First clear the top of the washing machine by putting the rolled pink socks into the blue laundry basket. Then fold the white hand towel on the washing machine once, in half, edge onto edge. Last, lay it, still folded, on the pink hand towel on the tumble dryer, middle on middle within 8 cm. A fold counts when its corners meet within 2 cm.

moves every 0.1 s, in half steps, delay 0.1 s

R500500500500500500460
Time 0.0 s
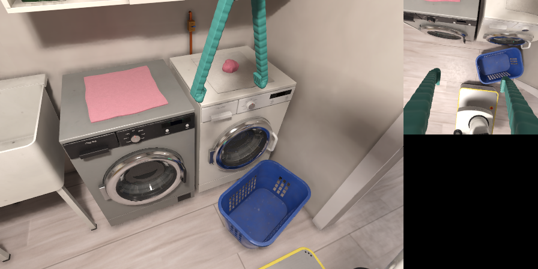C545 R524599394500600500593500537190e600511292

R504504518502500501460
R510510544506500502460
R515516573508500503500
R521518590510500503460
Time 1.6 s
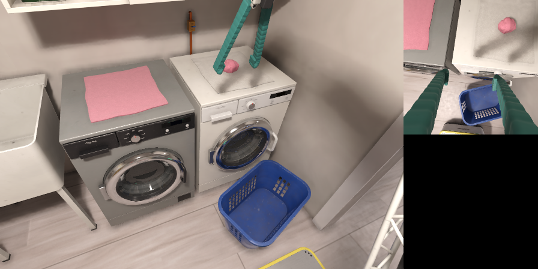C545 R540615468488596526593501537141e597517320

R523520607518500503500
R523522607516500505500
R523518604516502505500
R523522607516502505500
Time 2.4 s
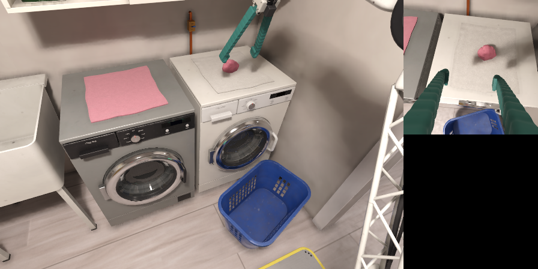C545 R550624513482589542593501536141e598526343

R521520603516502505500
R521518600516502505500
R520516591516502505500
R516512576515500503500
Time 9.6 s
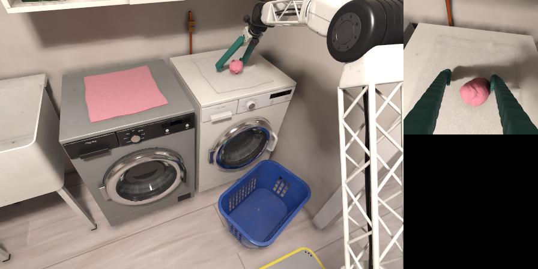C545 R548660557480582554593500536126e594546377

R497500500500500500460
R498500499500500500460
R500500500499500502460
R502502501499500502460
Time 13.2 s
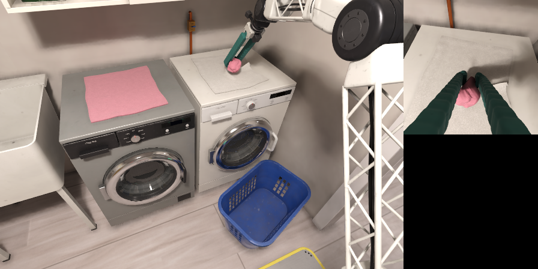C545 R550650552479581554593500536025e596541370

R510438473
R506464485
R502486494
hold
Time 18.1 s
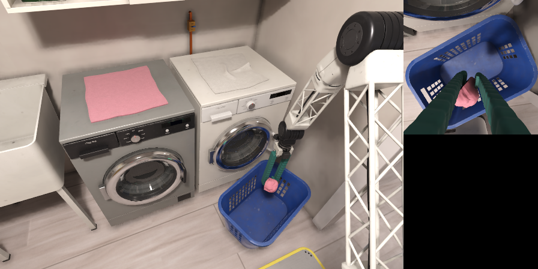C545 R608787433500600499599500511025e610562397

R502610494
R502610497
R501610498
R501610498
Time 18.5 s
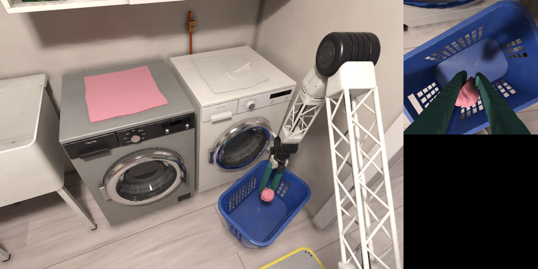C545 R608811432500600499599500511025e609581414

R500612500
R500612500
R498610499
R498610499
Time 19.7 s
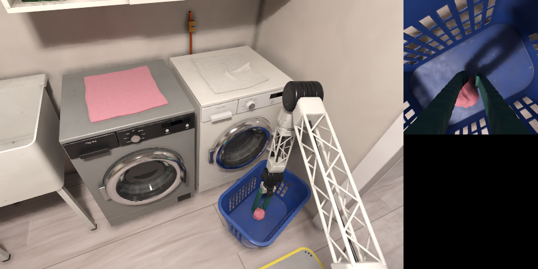C545 R608869432500600500599500511025e608635441

hold
hold
hold
hold
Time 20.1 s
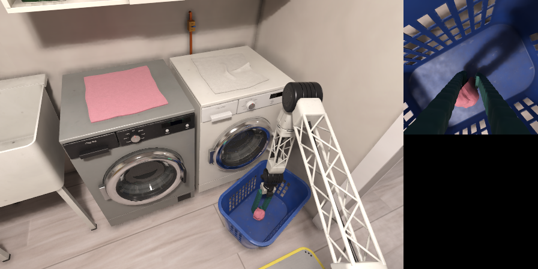C545 R608869432500600500599500511025e608635441

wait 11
R500500500500500500540
R500500500500500500540
R500500500500500500540
R500500500500500500540
R500500500500500500540
R500498500500500500540
R500498500500500500540
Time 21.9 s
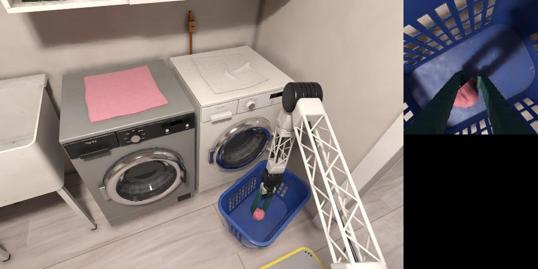C545 R608869432500600500599500511044e608635441

R500500500500500500540
R498500499500500500540
R500500500500500500540
R500500500500500500540
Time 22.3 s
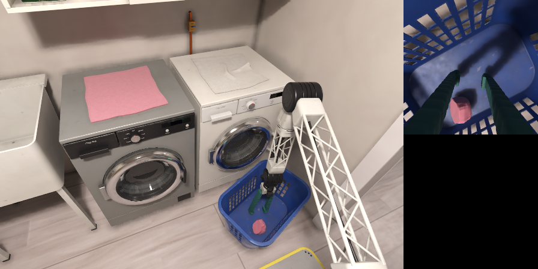C545 R608868432500600500599500511078e608635441

R500500500500500500535
hold
hold
hold
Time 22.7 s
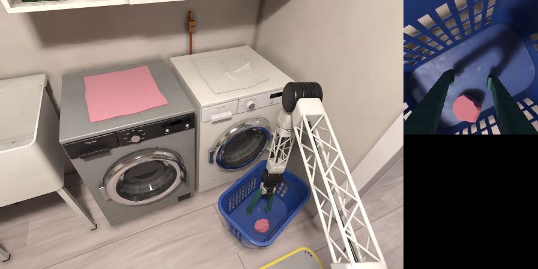C545 R608869432500600500599500511114e608635441

hold
R500482500500500500517
R500454500
R500422500
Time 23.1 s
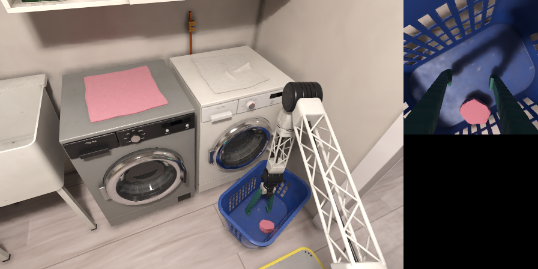C545 R608866432500600500599500511126e608630439

R500404500
R500392503
R500388500
R500388500
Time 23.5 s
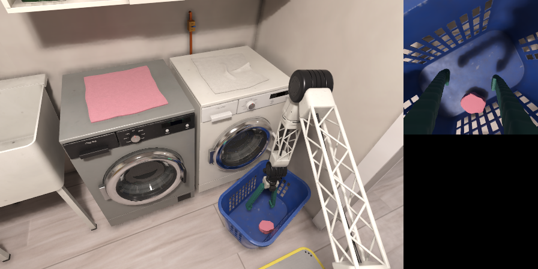C545 R608846432500600501599500511135e608608430

R501388498
R500388500
R500388500
R499388502
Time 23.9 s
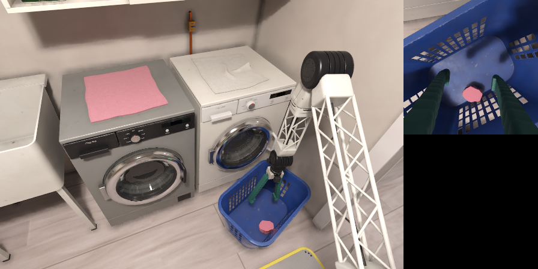C545 R608822432500600501599500511135e609586417

R500388503
R499388502
R498390503
R498388506
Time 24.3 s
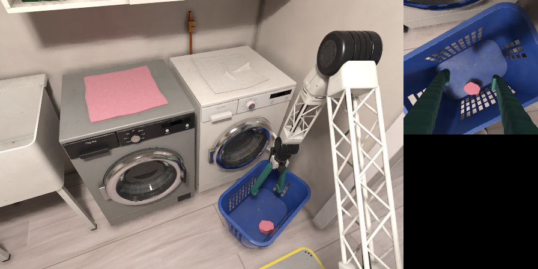C545 R608798432500600501599500511135e609565400

R498388509
R497388508497500500460
R496390509498500499460
R493390512500500500460
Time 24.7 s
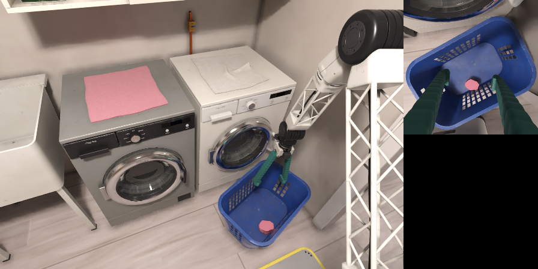C545 R607771434500600501599500511135e610548381

R493390512502498501500
R495390514504496501500
R494388515506496502460
R491388518506496502460
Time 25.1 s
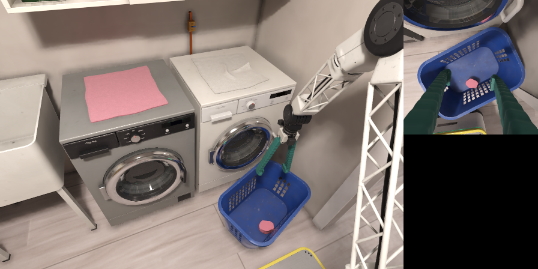C545 R606748437499600505599500513114e610535362

R491390518506494502460
R491392518504494501460
R490392520504496501460
R488392523506496502467
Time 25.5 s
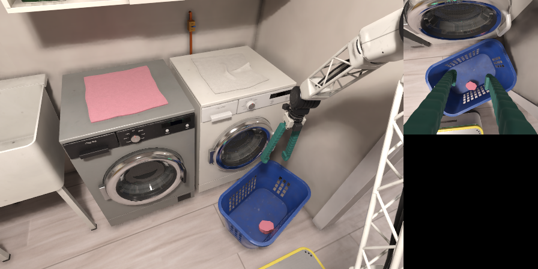C545 R604727441498600509599500516083e611525344

R488390523506496502500
R491390523506496502500
R489392524506496502500
R488392523506496502500
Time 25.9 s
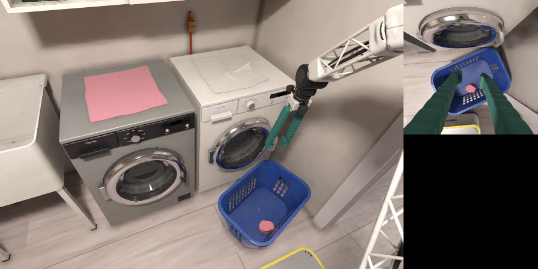C545 R602701446497599514598500520054e611519329

R488392523506496502500
R490392527506496502500
R491394533506494502500
R490396540507494500500
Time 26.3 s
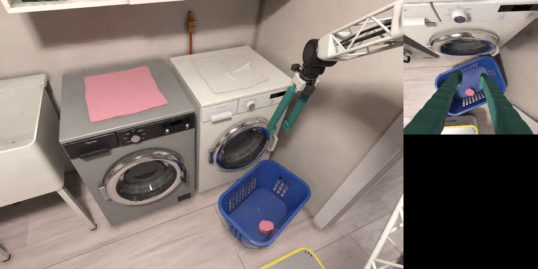C545 R599678452495598518597501523054e612516318

R491400546509494502500
R492404554510494503500
R494408565510494503500
R496418576512492504500
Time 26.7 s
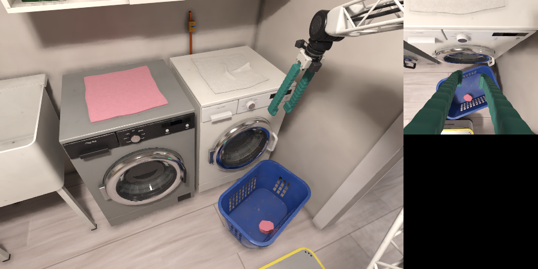C545 R598657463493597524596500527054e612515316

R498432588514490505500
R500446597515488506500
R502464606517488507500
R505478611517490507500
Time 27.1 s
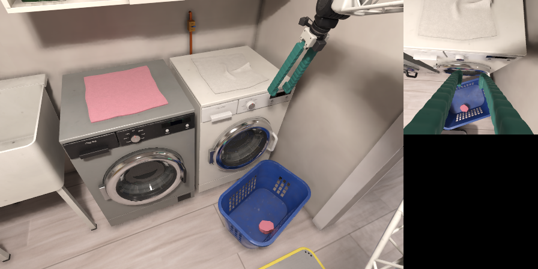C545 R597646480488595530594501534054e614518324

R507490612517490507500
R507500615516490505500
R507502615518490506500
R507504612518490506500
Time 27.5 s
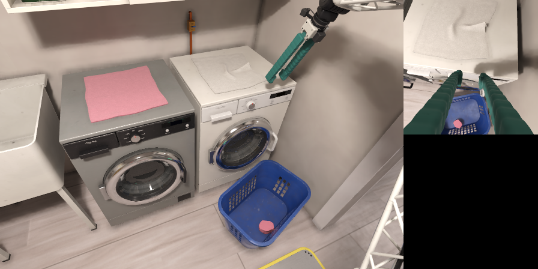C545 R598644503482591537591501541054e616523340

R509504606518492506500
R506504594515492506500
R506502576512494504500
R505502551510496503500
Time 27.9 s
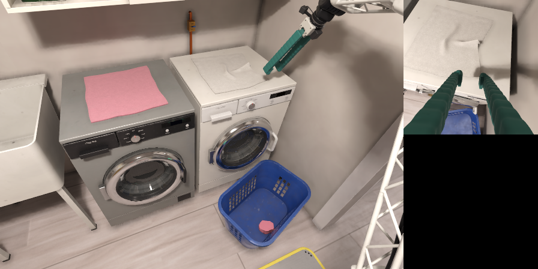C545 R600644526475586544588501548054e619530353

R501500523
R501500506
hold
hold
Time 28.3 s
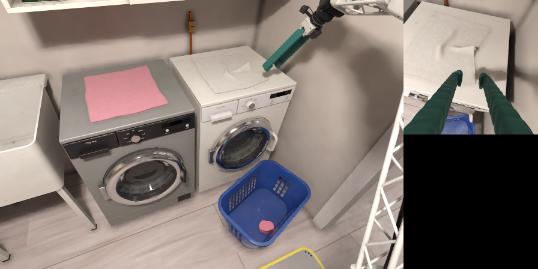C545 R600644529474585546587500549054e620530354

R494518508500498500500
R487538518498494499500
R485554524497490498500
R485548521497490498500
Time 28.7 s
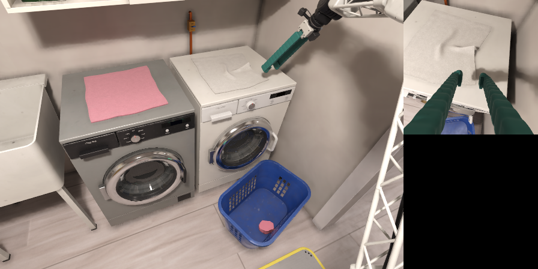C545 R598650531473585545586500551054e620533360

R486544519498492499500
R488536516498494499500
R496518509
hold
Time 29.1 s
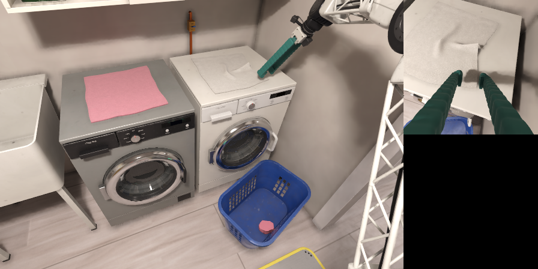C545 R596659535472587541583500556054e619538367

hold
R500500500
hold
R500502500
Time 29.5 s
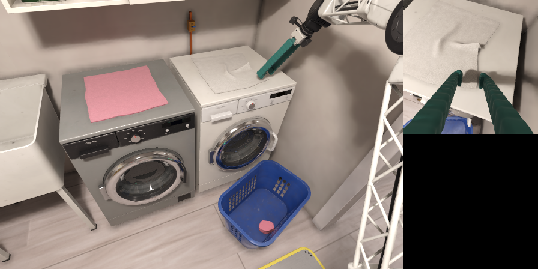C545 R596659535472587541583500556054e619537367

R500504500
R500508500
R500508500
R500508500
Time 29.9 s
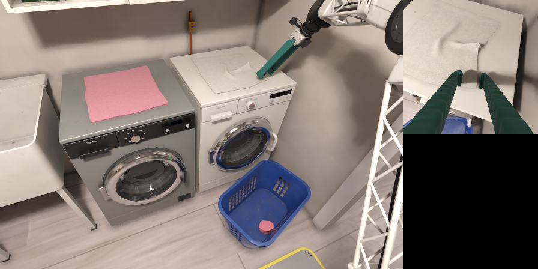C545 R596660535472587541583500556054e619538367

R500508500
R500510500
R500510500
R500510500
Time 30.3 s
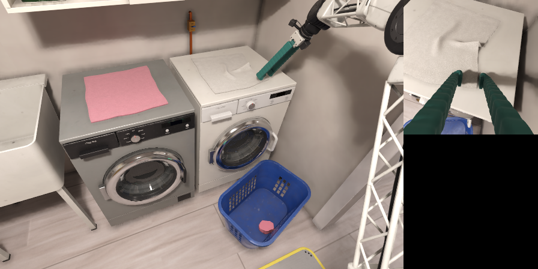C545 R596662535472587541583500556054e619538367

R498510499
R498510499
R500508500
R501508498
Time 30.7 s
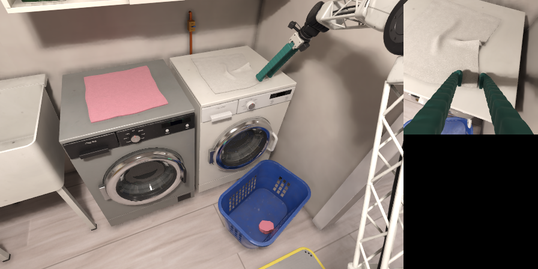C545 R596664535472587542583500556054e619538368

R500500500
hold
hold
hold
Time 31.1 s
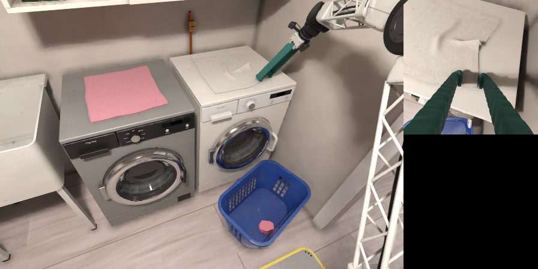C545 R596664535472587541583500556054e619538368

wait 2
R500502500500500500488
R500504500500500500475
R495506496
R490504493500500500463
R489504492
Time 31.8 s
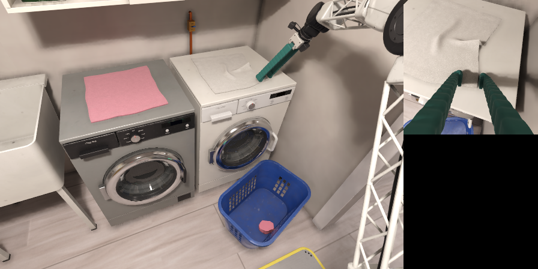C545 R595664535472587541583501556048e619538367

R489504492501500498490
R489504492501500498490
R489504492501500498490
R488504493501498498491
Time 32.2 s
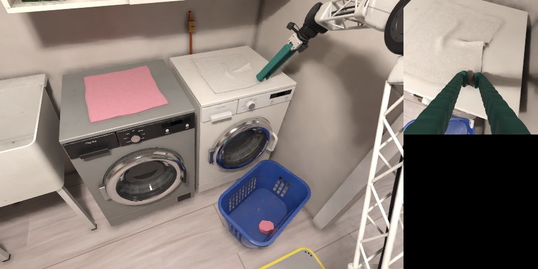C545 R593664533472586542583501555017e618537366

R486504492500498500491
R491504496500500500494
hold
hold
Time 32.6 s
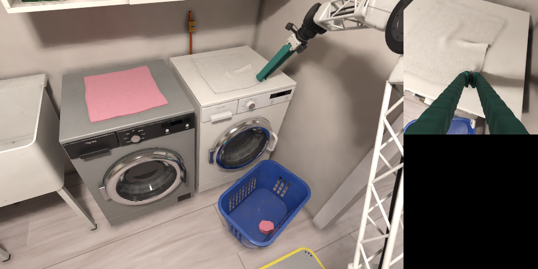C545 R591664532472586542583500556005e617536365

hold
R500484490500506500500
R503462480500514500500
R500438470501520498500
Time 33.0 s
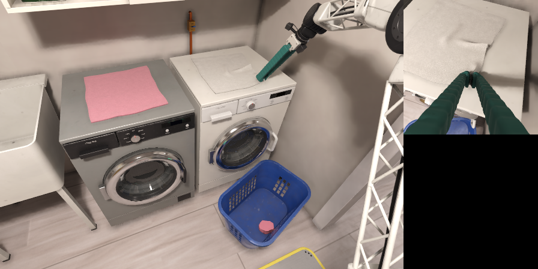C545 R591662530473586542585501553005e617534361

R491430468500524497500
R468426469503520492500
R446428475506512485500
R428432477507508480500
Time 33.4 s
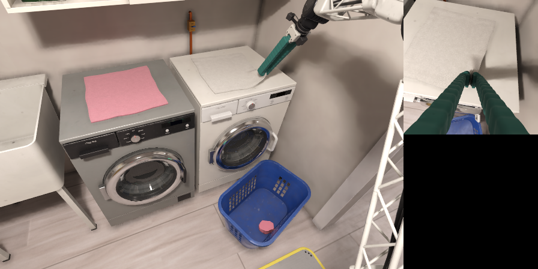C545 R585646524484586548592495540005e610527348

R419440478507508480500
R413452476507506480500
R410468474507504480500
R409482472506502482500
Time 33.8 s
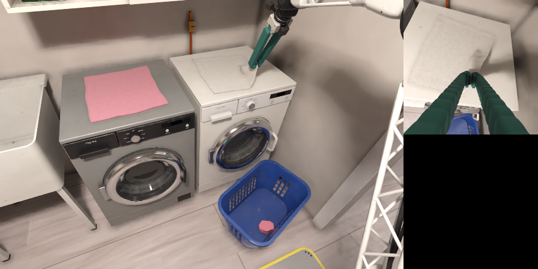C545 R570636519497585552592481535005e599524339

R408494470507500483500
R414510469506498485500
R419520468503498485500
R430528471499500487500
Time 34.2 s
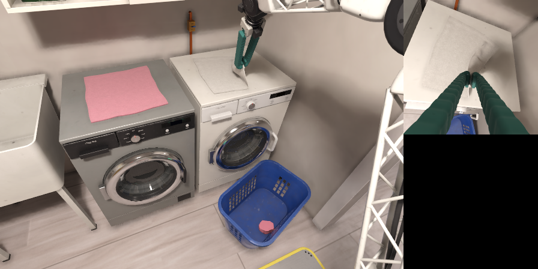C545 R552636513508582557588468534005e588524336

R437536474496502489500
R446542475494502491500
R449550478494502491500
R457548481496502492500
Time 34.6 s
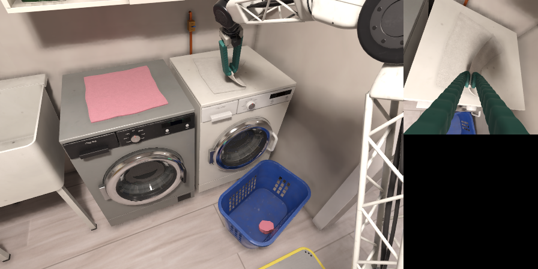C545 R538645506517582555586460533005e578527339

R465544484496502495500
R472544487497502498500
R477546491
R482544491
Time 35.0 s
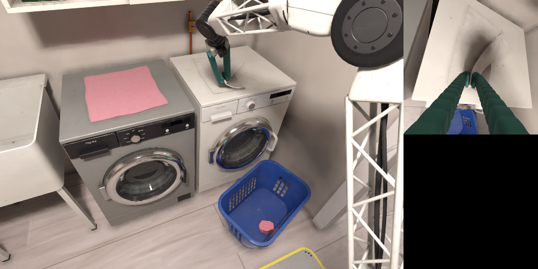C545 R532654504520582553585458532005e572530342

R486540492500500500525
R491526496
hold
hold
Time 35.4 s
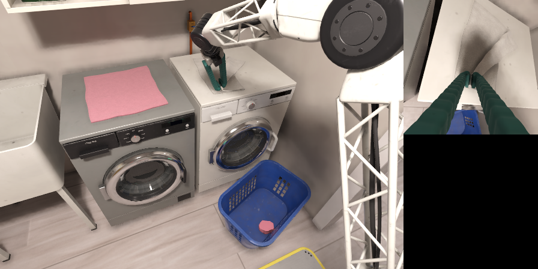C545 R529660503521582553585458532005e571531343

hold
hold
hold
hold
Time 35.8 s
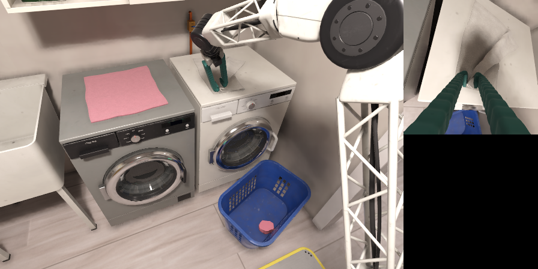C545 R529660503521582553585458532029e571531343

hold
hold
R500468497
R500436497500500500524
R508420513502502501500
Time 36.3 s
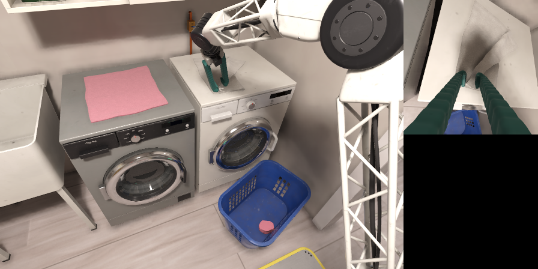C545 R529656503520582553585458532030e572530341

R516432536505506504500
R528452560510516510500
R533474576515522516500
R541496592519526519500
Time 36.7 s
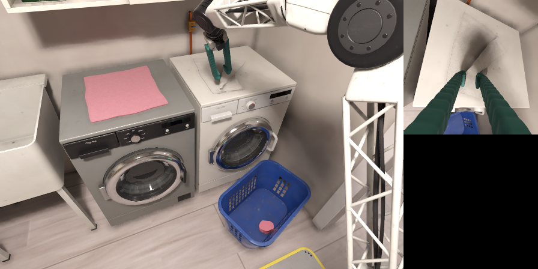C545 R534643514520581555590463521043e574531345

R545500598520526517500
R547502602520526517500
R547504604520526517500
R547502604523526517500
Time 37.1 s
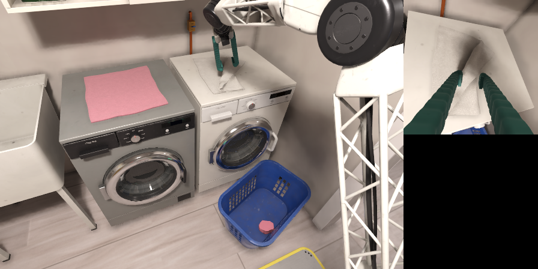C545 R544643535521577560597474500054e575537357

R546504603523526517500
R547502602521526515500
R546504603521524515500
R545502598521522515500
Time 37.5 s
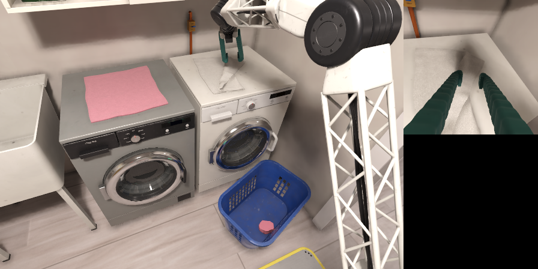C545 R552644554523573564597486481054e575545370

R542502588519522514500
R531502573516518512500
R524502555514514508500
R515496531
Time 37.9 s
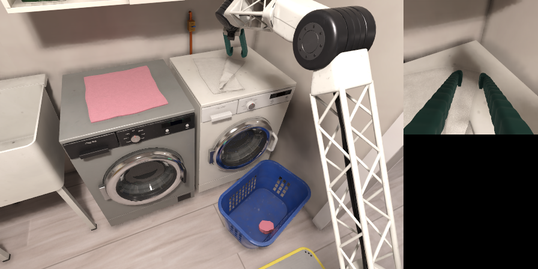C545 R560645572526569568594499465054e576553380

hold
hold
R498500499503500500500
hold
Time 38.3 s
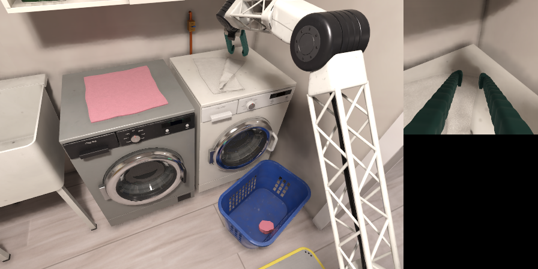C545 R561645573527567569593500464054e576553381

hold
R510510517500504500500
R520524537500508500500
R527538555500512500500
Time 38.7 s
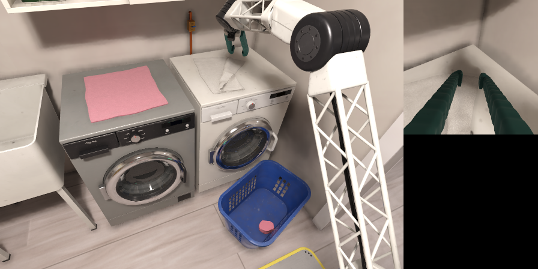C545 R563647577528567568592500462054e575557385

R529536559502512501500
R528544553501510498500
R525544543501508498500
R513542532
